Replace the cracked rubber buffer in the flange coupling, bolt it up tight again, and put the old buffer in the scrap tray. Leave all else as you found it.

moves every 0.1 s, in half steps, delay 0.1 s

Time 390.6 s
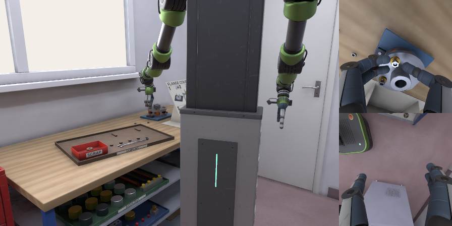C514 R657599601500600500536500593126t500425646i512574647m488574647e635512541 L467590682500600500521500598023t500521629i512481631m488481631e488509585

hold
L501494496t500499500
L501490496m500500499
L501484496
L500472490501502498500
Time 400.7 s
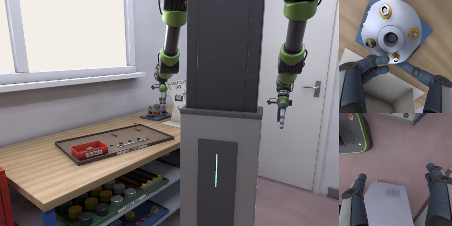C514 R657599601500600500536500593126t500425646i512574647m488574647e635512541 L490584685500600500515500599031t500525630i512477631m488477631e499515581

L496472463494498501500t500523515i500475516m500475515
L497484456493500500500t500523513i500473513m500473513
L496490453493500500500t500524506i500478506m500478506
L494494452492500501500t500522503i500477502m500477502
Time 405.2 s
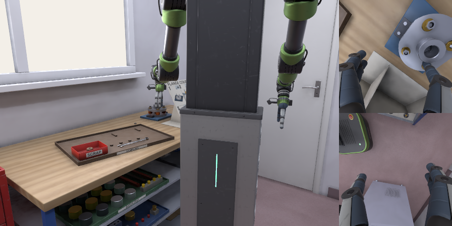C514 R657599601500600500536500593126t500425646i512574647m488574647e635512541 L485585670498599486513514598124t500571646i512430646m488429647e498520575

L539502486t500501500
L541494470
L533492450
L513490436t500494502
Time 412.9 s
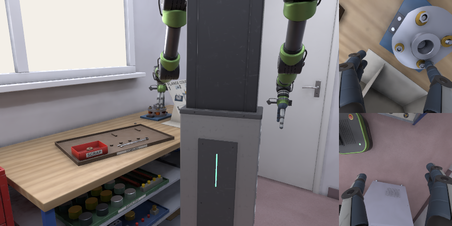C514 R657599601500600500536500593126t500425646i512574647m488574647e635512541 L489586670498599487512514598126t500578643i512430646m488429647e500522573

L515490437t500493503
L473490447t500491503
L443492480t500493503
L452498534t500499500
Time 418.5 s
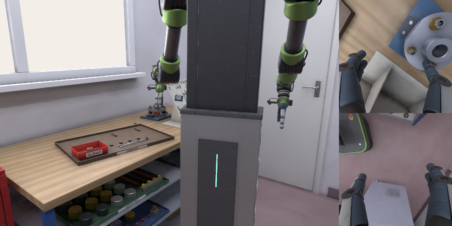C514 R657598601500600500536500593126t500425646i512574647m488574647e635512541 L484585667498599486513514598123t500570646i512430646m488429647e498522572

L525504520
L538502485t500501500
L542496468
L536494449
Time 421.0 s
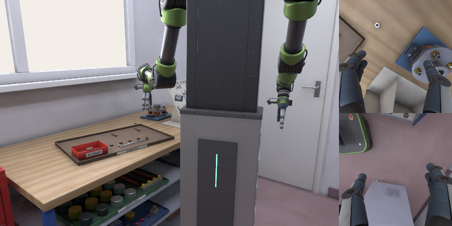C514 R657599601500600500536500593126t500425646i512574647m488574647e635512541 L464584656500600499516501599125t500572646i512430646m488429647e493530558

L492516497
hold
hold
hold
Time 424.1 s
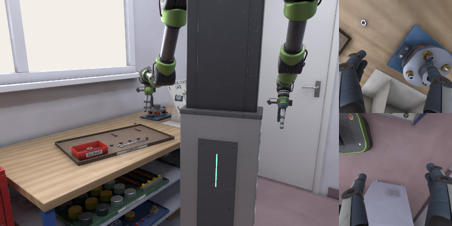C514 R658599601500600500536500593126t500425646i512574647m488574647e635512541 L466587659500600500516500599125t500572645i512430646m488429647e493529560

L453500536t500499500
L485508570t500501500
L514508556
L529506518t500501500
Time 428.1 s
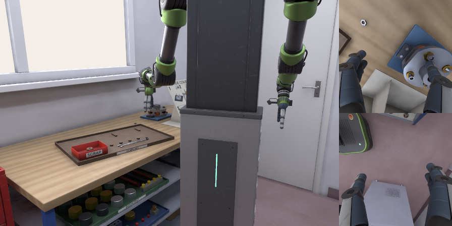C514 R658599601500600500536500593126t500425646i512574647m488574647e635512541 L467588660500600500516500599126t500573645i512430646m488429647e493529560

L453498536t500499500
L484508569t500501500
L514508556
L529506518t500501500
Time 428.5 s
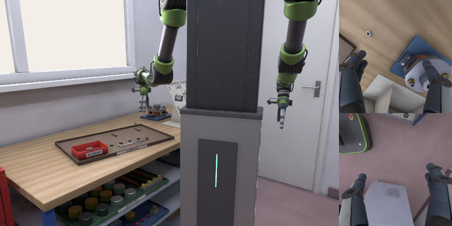C514 R657598601500600500536500593126t500425646i512574647m488574647e635512542 L461588666500600500516500599124t500571646i512430646m488429647e489523569

L539500483
L542496468
L533494450
L514490434t500494502
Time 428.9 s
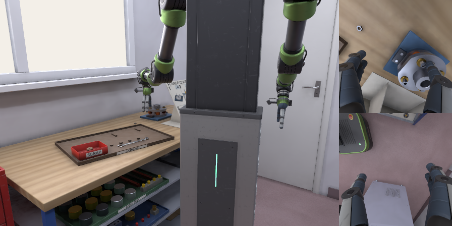C514 R658599601500600500536500593126t500425646i512574647m488574647e635512541 L467588664500600500516500599126t500577643i512430646m488429647e492526564

L487486438t500492503
L469484457
L472488478t500499500
L482492490t500501500
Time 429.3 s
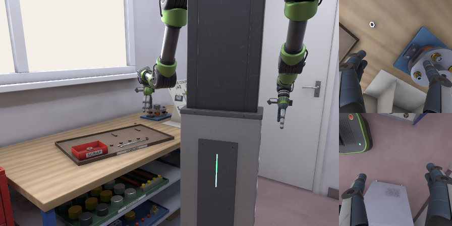C514 R657599601500600500536500593126t500425646i512574647m488574647e635512541 L464586656500600500516500599124t500570646i512430646m488429647e493530558

hold
Lt500501500
hold
hold
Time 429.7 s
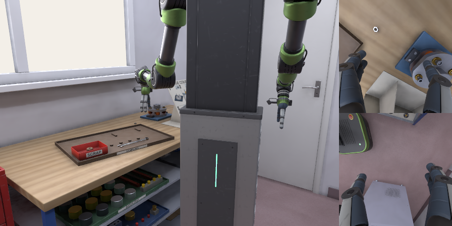C514 R657599601500600500536500593126t500425646i512574647m488574647e635512541 L463586656500600500516500599125t500572646i512430646m488429647e492530558

hold
hold
hold
L486502510
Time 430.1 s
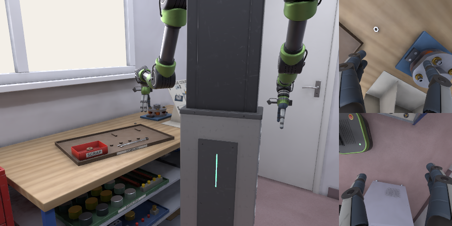C514 R657599601500600500536500593126t500425646i512574647m488574647e635512541 L463586656500600500516500599125t500572646i512430646m488429647e492530558

L473506525
L480510557
L501512576
L519510557
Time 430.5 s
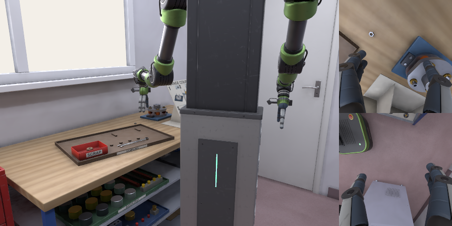C514 R657599601500600500536500593126t500425646i512574647m488574647e635512541 L460588664500600500516500599125t500572646i512430646m488429647e489525566

L529506518
L538502485
L542496468
L533494450
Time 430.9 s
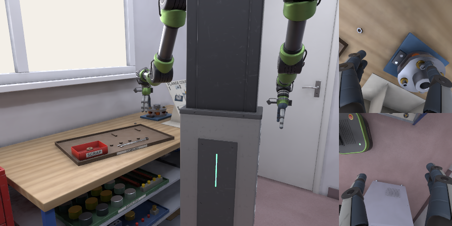C514 R657599601500600500536500593126t500425646i512574647m488574647e635512541 L465588666500600500515500599126t500577643i512430646m488429647e491525566

L511492435t500493502
L472490449t500491503
L442492482t500493502
L453498536t500499500
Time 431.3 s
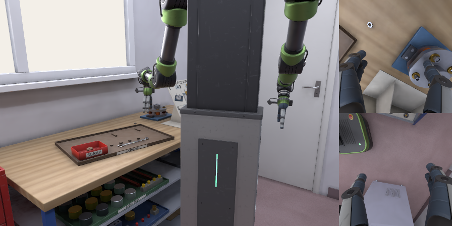C514 R658599600500600500536500593126t500425646i512574647m488574647e635512541 L463587658500600500516500599123t500570646i512430646m488429647e492528560

L484508569t500501500
L514510556t500502500
L529506518
L539500483
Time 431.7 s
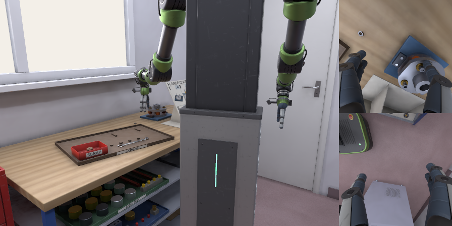C514 R657599601500600499536501593126t500425646i512574647m488574647e635512542 L462589668500600499516501599125t500572646i512430646m488429647e489523569

L542496468
L533494450
L511492435t500493502
L471490448t500491503
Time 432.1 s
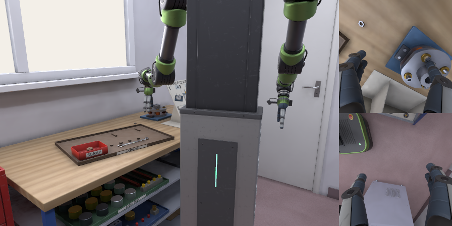C514 R658599601500600500536500593126t500425646i512574647m488574647e635512541 L467588661500600500516500599126t500575644i512430646m488429647e493528562

L442490482
L452498537t500499500
L482508571t500502500
L513510558
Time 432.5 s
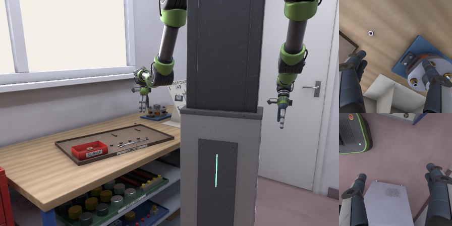C514 R657598601500600500536500593126t500425646i512574647m488574647e635512542 L460588664500600500516500599124t500570646i512430646m488429647e489525566

L529506518
L539500483
L543496467
L533492450t500497501
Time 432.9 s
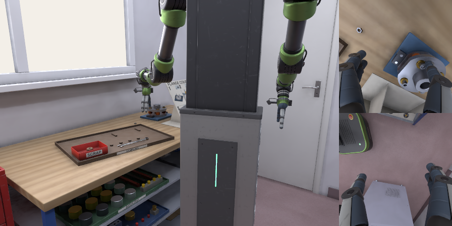C514 R657599601500600500536500593126t500425646i512574647m488574647e635512541 L465589666500600500516500599126t500578643i512430646m488429647e491525566

L511490435t500493502
L471490451t500491503
L444492483
L452498537t500499500
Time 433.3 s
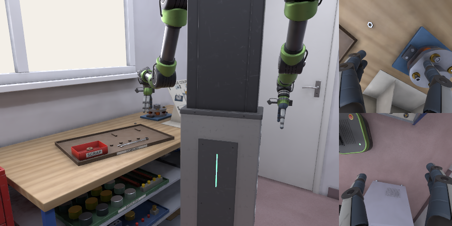C514 R658599600500600500536500593126t500425646i512574647m488574647e635512541 L463587658500600500516500599124t500570646i512430646m488429647e492528560

L484506569t500501500
L512508557
L529506518
L539502483t500501500
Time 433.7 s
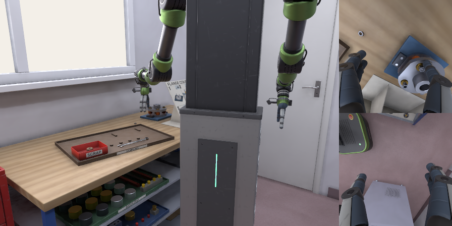C514 R657599601500600499536501593126t500425646i512574647m488574647e635512542 L462589668500600499516501599125t500572646i512430646m488429647e489523569

L543496467
L533494450
L510492436t500493502
L471490451t500491503
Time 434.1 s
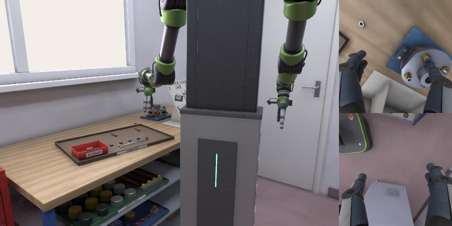C514 R658599601500600500536500593126t500425646i512574647m488574647e635512541 L467588661500600500516500599126t500575644i512430646m488429647e493528562

L444490483
L453498536t500499500
L484508569t500501500
L514510556
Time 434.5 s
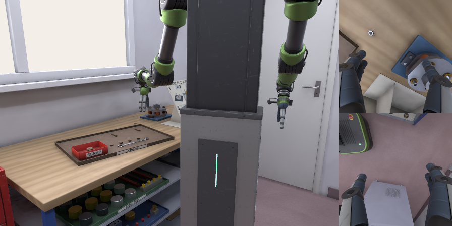C514 R657598601500600500536500593126t500425646i512574647m488574647e635512542 L460588663500600500516500599124t500571646i512430646m488429647e489525566

L529506518t500501500
L539500483
L542496468
L533494450
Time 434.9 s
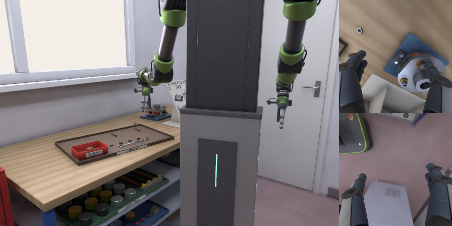C514 R657599601500600500536500593126t500425646i512574647m488574647e635512541 L465589666500600500515500599126t500578643i512430646m488429647e491525566

L510492436t500493503
L472490449t500492503
L444490483
L453498536t500499500
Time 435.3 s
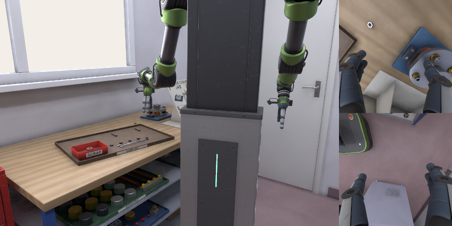C514 R658599600500600500536500593126t500425646i512574647m488574647e635512541 L463587658500600500516500599124t500571646i512430646m488429647e492528560

L482508571t500501500
L513510558
L529506518
L539500483
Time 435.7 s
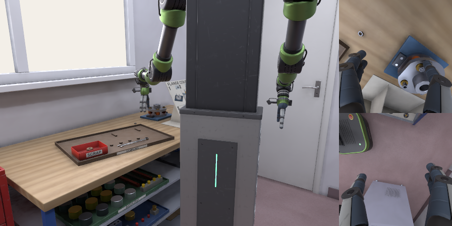C514 R657599601500600499536501593126t500425646i512574647m488574647e635512542 L462589668500600499516501599125t500572646i512430646m488429647e489523569

L543496467
L533492450t500497501
L511490435t500493502
L471490451t500492503
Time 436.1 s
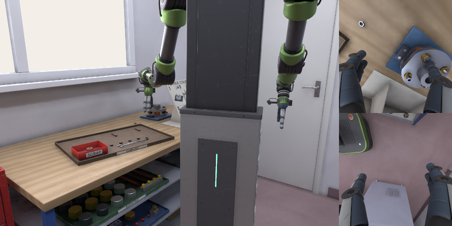C514 R658599601500600500536500593126t500425646i512574647m488574647e635512541 L467588661500600500516500599126t500574645i512430646m488429647e493528562

L444492483
L452498537t500499500
L484506569t500501499
L514508556
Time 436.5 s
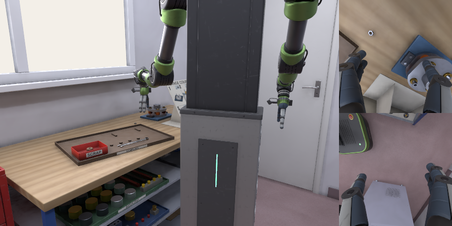C514 R657598601500600500536500593126t500425646i512574647m488574647e635512542 L460588664500600500516500599124t500570646i512430646m488429647e489525566

L529506518
L539502483t500501500
L542496468
L533494450t500497502
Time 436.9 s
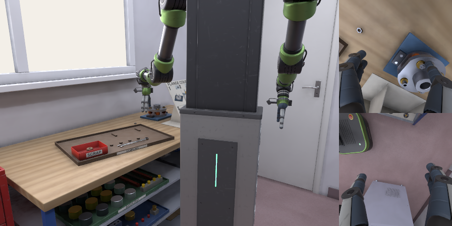C514 R657599601500600500536500593126t500425646i512574647m488574647e635512541 L465589666500600500516500599126t500577643i512430646m488429647e491525566

L513490433t500493503
L486488439t500493503
L471484458
L472486478t500499500
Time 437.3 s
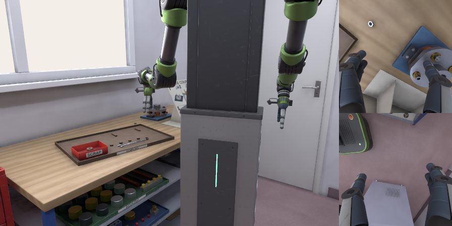C514 R657599601500600500536500593126t500425646i512574647m488574647e635512541 L464586656500600500516500599124t500571646i512430646m488429647e493530558

Lt500501499
L495496494
Lt500501500
hold
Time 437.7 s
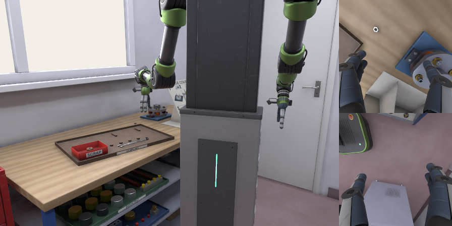C514 R657599601500600500536500593126t500425646i512574647m488574647e635512541 L463586656500600500516500599125t500572645i512430646m488429647e492530558

hold
hold
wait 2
L498492499502504501500
L497488498502510501500
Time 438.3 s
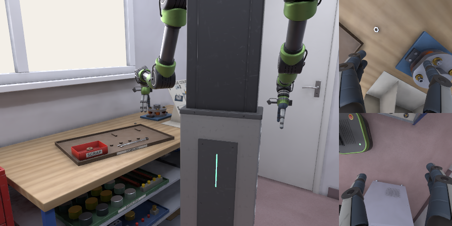C514 R657599601500600500536500593126t500425646i512574647m488574647e635512541 L463586656500600500516500599125t500572646i512430646m488429647e492530558

L494482498502520501500
L490480500503530502500
L489482502503538502500
L488486504503544502500
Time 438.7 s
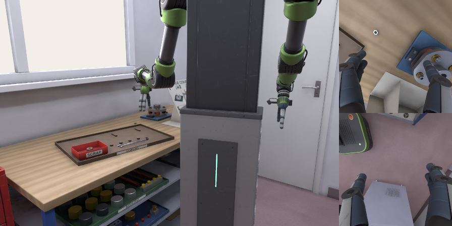C514 R657599601500600500536500593126t500425646i512574647m488574647e635512541 L462584656499600501528499596125t500572646i512430646m488429647e491529559

L489490505503546502500
L491492506502548504500
L491494509502548504500
L493496507502546504500
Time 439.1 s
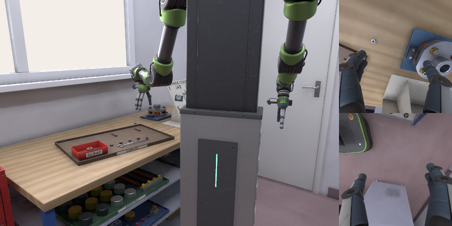C514 R657599601500600500536500593126t500425646i512574647m488574647e635512541 L460582657497600503553499585125t500572646i512430646m488429647e488526562

L491494509502546504500
L491494506502546504500
L491492506503548502500
L491496506503546502500
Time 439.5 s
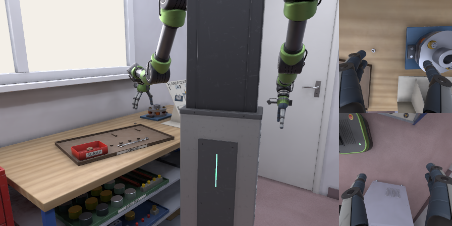C514 R657599601500600500536500593126t500425646i512574647m488574647e635512541 L458582659496600505574500567125t500572646i512430646m488429647e484523567

L491498506503542502500
L494504505502538501500
L496510502502528501500
L497516500502518501500
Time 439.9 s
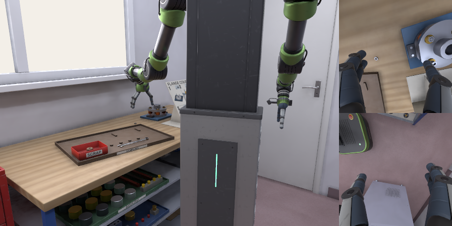C514 R657599601500600500536500593126t500425646i512574647m488574647e635512541 L456582661497600508588499547125t500572646i512430646m488429647e481519571

L500518497
L500514497
L501508496
hold
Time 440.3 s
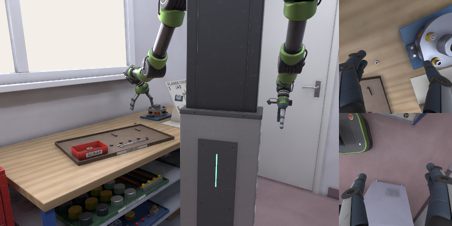C514 R657599601500600500536500593126t500425646i512574647m488574647e635512541 L456585661497600508591500542125t500572646i512430646m488429647e481518572

hold
hold
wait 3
L506498516
L514500536
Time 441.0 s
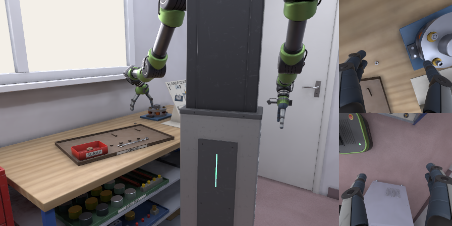C514 R657599601500600500536500593126t500425646i512574647m488574647e635512541 L456586661496600508591500542125t500572646i512430646m488429647e481518572

L543502550
L570508544
L563510515
L535506485
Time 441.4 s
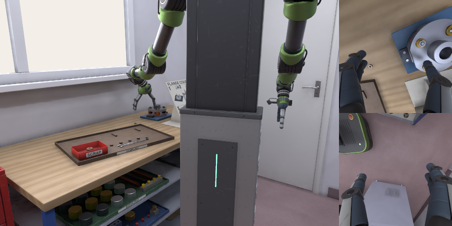C514 R657599601500600500536500593126t500425646i512574647m488574647e635512541 L463587668497600508591500542124t500571646i512430646m488429647e483514578

L513500460500500500500
L502498448
L482494446
L456492455t500495502
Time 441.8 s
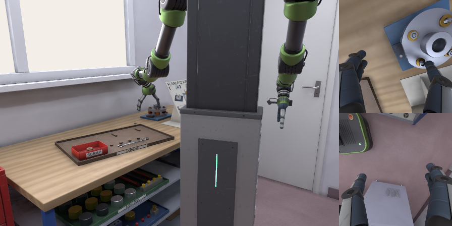C514 R658599601500600500536500593126t500425646i512574647m488574647e635512541 L466588664497600508591500542126t500577644i512430646m488429647e486520571

L443488494t500493502
L453492536
L503498558t500499500
L549506552t500501500
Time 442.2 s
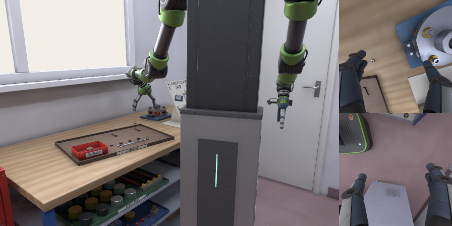C514 R657598601500600500536500593126t500425646i512574647m488574647e635512542 L458586664497600508591500542123t500570646i512430646m488429647e481515576

L558508518
L535504485t500501500
L511500459
L501498447t500501500
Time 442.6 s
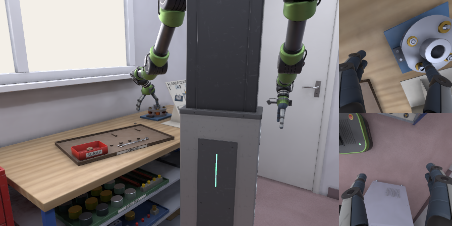C514 R658599601500600500536500593126t500425646i512574647m488574647e635512541 L465588668496600508591500542126t500572645i512430646m488429647e484517575

L481496443
L456490455t500494502
L445488496t500492503
L456492538
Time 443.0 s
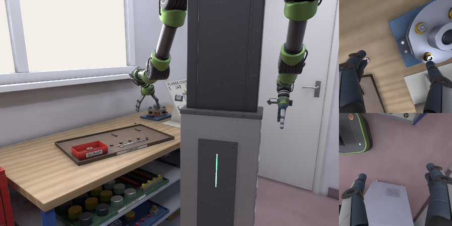C514 R658599601500600500536500593126t500425646i512574647m488574647e635512541 L462587660497600508591500542126t500573645i512430646m488429647e483520570

L505500559t500499500
L551506553t500501500
L559508517
L536504484
